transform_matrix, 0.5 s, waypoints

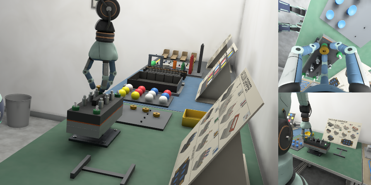R 380 73 136, -1 0 -100, 99 -15 -1, 33, tips 0 -25 147, 21 12 147, -21 12 147. Base. Camera 529 -1017 401, -2 97 -24, 99 4 10
matrix: 0.147 0.989 -0.010 0.380 0.989 -0.147 -0.004 0.073 -0.005 -0.009 -1.000 0.136; gripper: 0.033; thumb: 0.000 -0.025 0.147; index: 0.021 0.012 0.147; middle: -0.021 0.012 0.147
base: 0.000 0.000 0.000

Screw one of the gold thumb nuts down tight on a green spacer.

matrix: -0.863 0.505 -0.001 0.381 0.505 0.863 -0.002 0.074 -0.001 -0.002 -1.000 0.136; middle: -0.021 0.012 0.146
